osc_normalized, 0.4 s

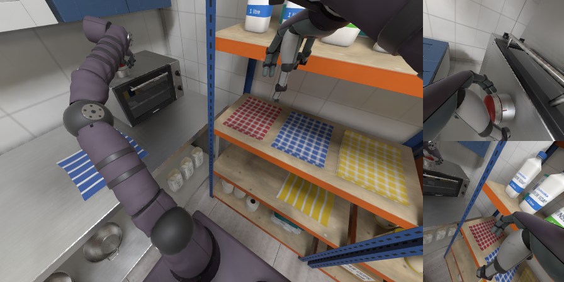R 397 129 832, 5 9 -99, 84 54 9, 81, tips 15 -3 142, 23 93 141, 6 92 140, -9 32 68, -22 32 61. L 415 872 685, -10 60 -79, -99 -17 0, 80, tips 15 5 140, 24 -89 141, 6 -90 141, -9 -33 68, -22 -32 60. Camera 36 49 1000, 55 39 -74, 58 -82 0

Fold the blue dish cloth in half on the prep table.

[-0.055, 0.358, -0.205, 0.057, -0.066, 0.418, -0.31, 0.000, 0.015, -0.006, -0.001, -0.021, -0.003, 0.000, -0.025, 0.001, 0.000, 0.001, 0.003, 0.000, 0.003, 0.011, -0.117, -0.200, 0.342, -0.036, -0.033, 0.070, -0.39, 0.000, -0.014, 0.003, 0.000, 0.008, 0.000, 0.000, 0.010, 0.000, 0.000, 0.000, 0.000, 0.000, 0.000, 0.000]
